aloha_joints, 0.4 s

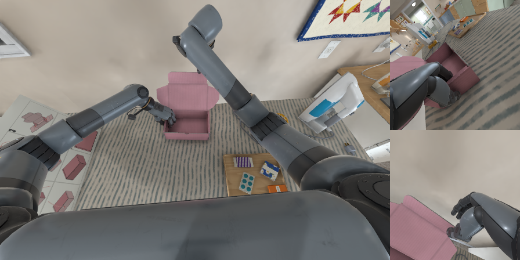R joints 48 14 -28 90 12 -97 45, 664 -66 1166, -3 -1 -100, 100 -9 -2, 32, tips 16 23 124, 26 71 125, 6 71 125, -15 72 121. L joints 41 46 -53 91 94 -64 -64, 525 109 938, 0 -1 -100, 17 99 -1, 5, tips 17 -39 122, 25 -60 124, 6 -60 123, -14 -59 121. Torso joints 814. Base. Head -5 59. Camera 116 -5 1553, 51 -4 -86, -8 -100 0
[0.714, 0.811, -0.932, 1.582, 1.644, -1.113, -1.125, 0.05, 0.017, -0.039, 0.122, 0.025, -0.060, 0.124, 0.006, -0.060, 0.123, -0.014, -0.059, 0.121, 0.831, 0.238, -0.494, 1.567, 0.204, -1.685, 0.777, 0.33, 0.016, 0.023, 0.124, 0.026, 0.071, 0.125, 0.006, 0.071, 0.125, -0.015, 0.072, 0.121, 0.814, 0.000, 0.000, 0.000, -0.079, 1.032]

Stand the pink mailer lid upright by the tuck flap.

[0.714, 0.801, -0.937, 1.563, 1.644, -1.114, -1.137, 0.00, 0.017, -0.050, 0.118, 0.025, -0.051, 0.121, 0.006, -0.058, 0.122, -0.014, -0.058, 0.120, 0.784, 0.239, -0.530, 1.503, 0.200, -1.589, 0.797, 0.16, 0.016, 0.031, 0.124, 0.025, 0.062, 0.125, 0.006, 0.062, 0.125, -0.014, 0.062, 0.121, 0.814, 0.000, 0.000, 0.000, -0.077, 1.031]
